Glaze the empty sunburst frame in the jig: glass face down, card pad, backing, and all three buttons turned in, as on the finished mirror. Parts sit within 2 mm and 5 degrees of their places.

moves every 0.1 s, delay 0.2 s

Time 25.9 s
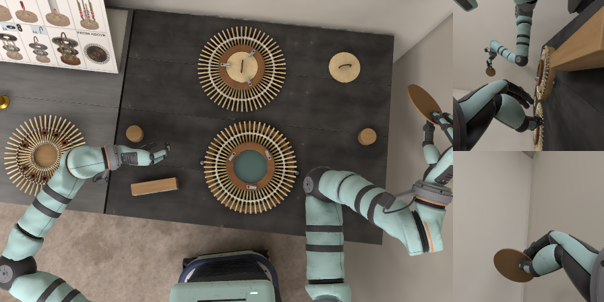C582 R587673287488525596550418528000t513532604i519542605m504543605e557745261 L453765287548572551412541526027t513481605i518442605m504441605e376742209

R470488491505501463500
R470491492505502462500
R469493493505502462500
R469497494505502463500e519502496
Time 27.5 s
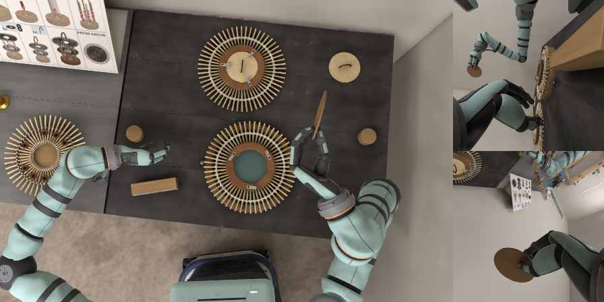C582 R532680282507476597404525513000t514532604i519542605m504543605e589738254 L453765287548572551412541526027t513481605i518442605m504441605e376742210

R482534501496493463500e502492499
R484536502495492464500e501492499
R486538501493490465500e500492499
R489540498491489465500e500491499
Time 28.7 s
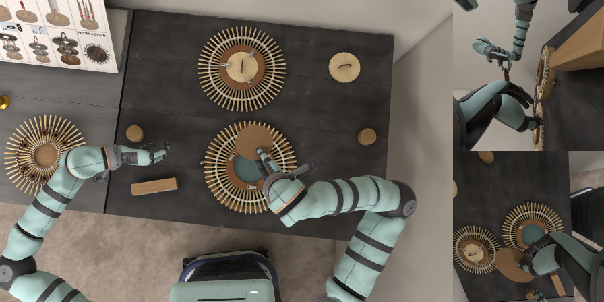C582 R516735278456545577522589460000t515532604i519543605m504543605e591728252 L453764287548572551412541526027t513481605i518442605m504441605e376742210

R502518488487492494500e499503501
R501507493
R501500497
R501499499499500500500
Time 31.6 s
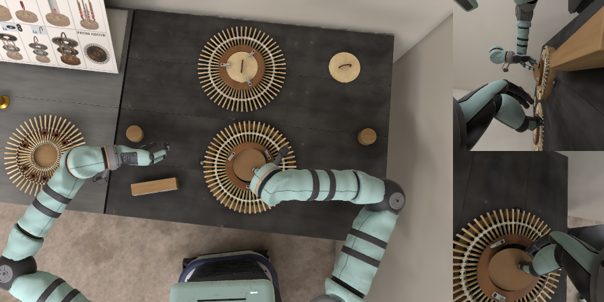C582 R517766271456576548553565445002t514531605i519546606m504545606e589738253 L453765287548572551412541526027t513481605i518442605m504441605e376742210

R504497496499501500500t499489500i499512500m500512500
R506498495t499492500
R506499495i499505500m499506500
R505499495500500501500m499502500
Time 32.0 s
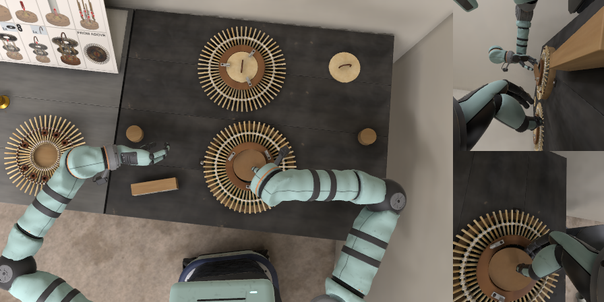C582 R517765270456576547553564445017t513524605i519554606m504553606e590737253 L453764287548572551412541526027t513481605i518442605m504441605e376742209

R505498494
R506495493501500501500
R507491493502500501500
R508485491503500503500
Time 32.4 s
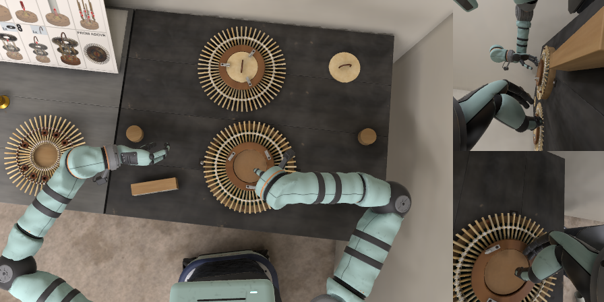C582 R520765268456576547552565444027t513520604i518559606m503559605e593737252 L453764287548572551412541526027t513481605i518442605m504441605e376742209

R509479489504500504500
R509476489505500505500
R507477492506500505500
R504486495504500503500
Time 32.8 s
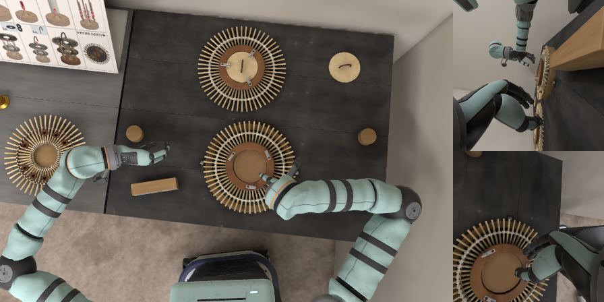C582 R523759264453572551549570447027t513519605i518559606m503559605e598734248 L453764287548572551412541526027t513481605i518442605m504441605e376742209

hold
R500498500
hold
hold
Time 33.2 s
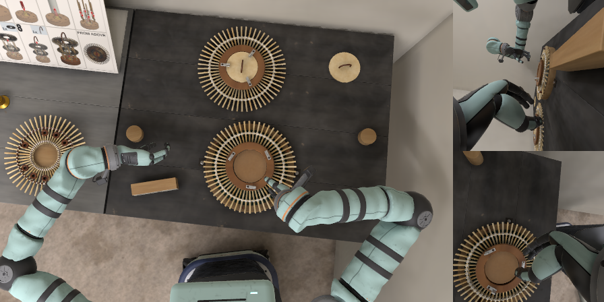C582 R525753262449566555545575452027t513519605i518559606m503559605e601731246 L453765287548572551412541526027t513481605i518442605m504441605e376742210

hold
Rt500499500i500501500
Rt500493501i499509501m500493495
Rt500483501i497520501m501481481
Rt500475500i496526499m501481469
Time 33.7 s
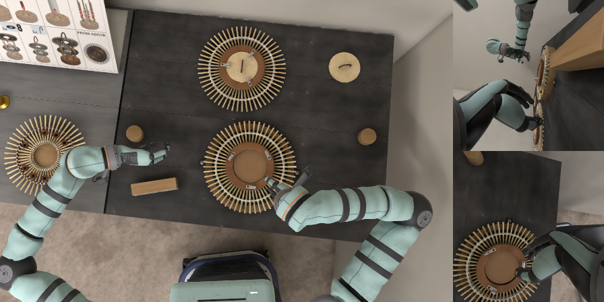C582 R525753263450566555546575452027t513519605i518559606m503559605e601731246 L453764287548572551412541526027t513481605i518442605m504441605e376742210

Rt500476498i496521497m501487465
Ri498512497m500495476
Ri498504498m501499490
Rm501499496
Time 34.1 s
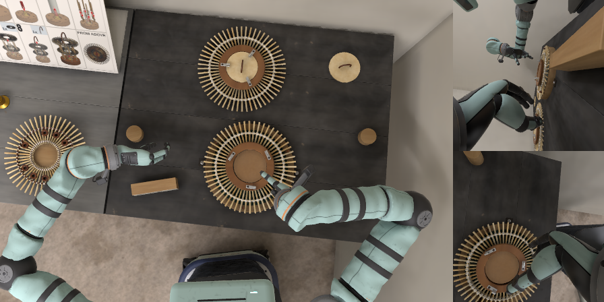C582 R525753263450567555546575452056t513494604i514587605m504537570e601731246 L453764287548572551412541526027t513481605i518442605m504441605e376742210

hold
Ri500501500m500500498
hold
hold
hold
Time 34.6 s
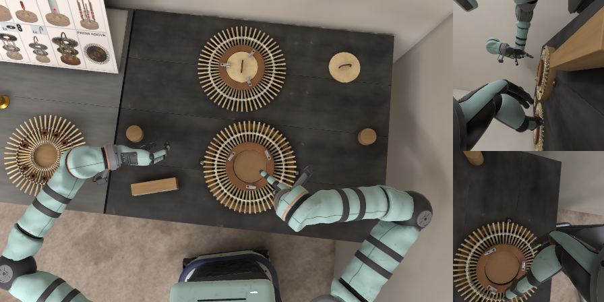C582 R525753263450567555546575452061t513489603i513589604m505536563e601731246 L453764287548572551412541526027t513481605i518442605m504441605e376742210

R500499507500504503500t500510502i500495502
R498499518501510506500t500516501i500489501
R497500533502519511500t500515501i500489501e496521505
R497500546502527516500t500511500i500489500e494527506
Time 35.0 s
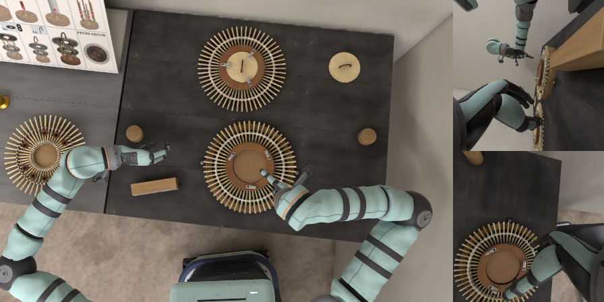C582 R525753264450566556543575450059t513491604i513588604m505537562e601732246 L453764287548572551412541526027t513481605i518442605m504441605e376742210

R498500552502531518500t500510500i500488500e492528506
R500500553501533520500t500513500i500487500
R502499551500533521500t500512500i500488500
R504499549499533521500t500509500i500488500
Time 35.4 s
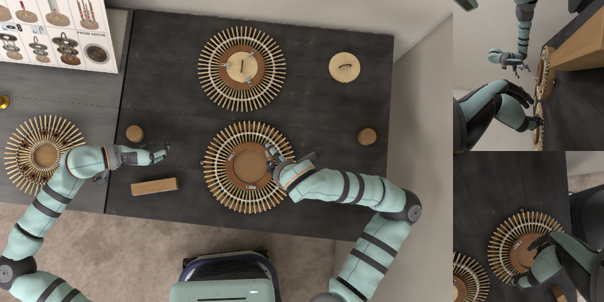C582 R523754284461555574506581442034t513508605i513573605m505537562e598741248 L453765287548572551412540526027t513481605i518442605m504441605e376742210

R505499547498533521500t500508500i500495500
R507499545497532522500t500503500i500495500
R510498542497532522500t500500499i500498500
R512498540496532523500t500503499i500493499m500500499
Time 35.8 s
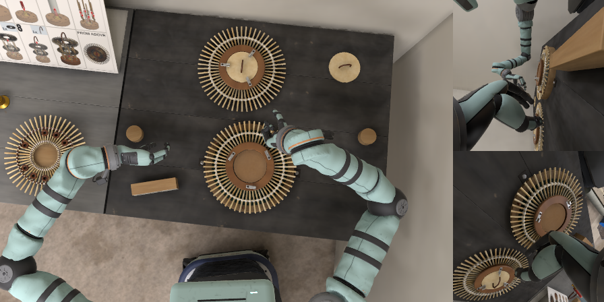C582 R525754307486550585453572450015t513520605i513559605m505537562e594749250 L453764287548572551412540526027t513481605i518442605m504441605e376742209

R514499538494531523500t500502500i500498500m500500501
R515499535493531523500t500503499i500497499m500499500e487509505
R517499533493531523500t501508498i501493498m500500498
R519500530493531523500t500500501i500501500m500501500
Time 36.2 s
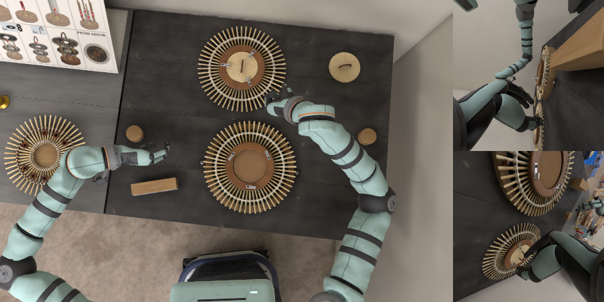C582 R531754325509557582414546477010t513523604i513555605m505537562e590752252 L453764287548572551412540526027t513481605i518442605m504441605e376742209

R522499527492530523500t500498501m500500501
R524499525491530523500i499504501
R525501523490530523500
R526502520490530523500
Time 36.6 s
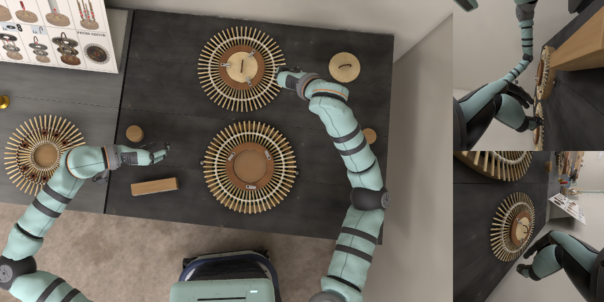C582 R540755339521573565402512518008t513525604i513554605m505537562e586753254 L453764287548572551412541526027t513481605i518442605m504441605e375742209

R528502517489530523500
R530502514489529522500
R533503510488529522500
R534505507487530522500
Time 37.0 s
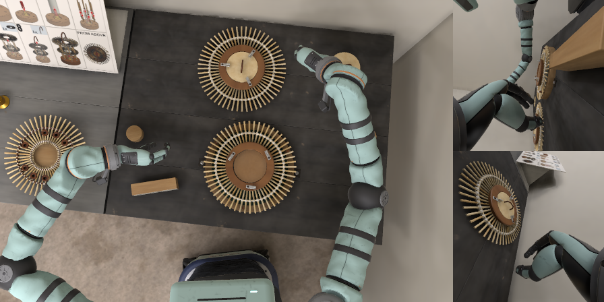C582 R551758348517589542421487559009t513524604i513555605m505536563e584751255 L453765287548572551412541526027t513481605i518442605m504441605e375742209

R535505504486530521500
R537506500486530520500
R538507495486530518500
R536506492486527516500
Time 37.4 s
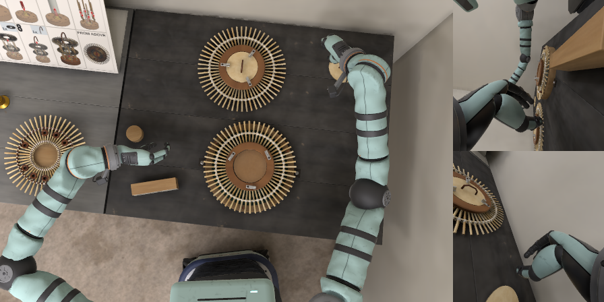C582 R565761351498598518460483590009t513524604i513555605m505536563e584747255 L453764287548572551412540526027t513481605i518442605m504441605e375742209

R527504492489520512500
R517502493493513507500
R508500495
R502498497500502500500
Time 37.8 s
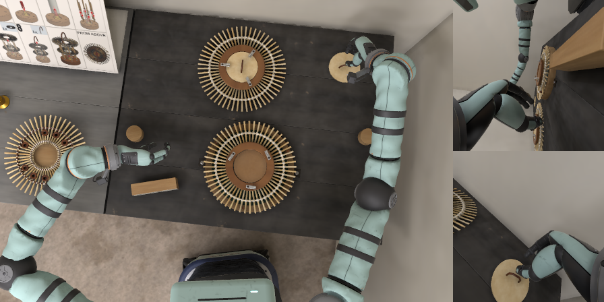C582 R579764349478597502501498600009t513524604i513555605m505536563e586744255 L453764287548572551412540526027t513481605i518442605m504441605e375742209

hold
R499499497500500500500
hold
R499498498
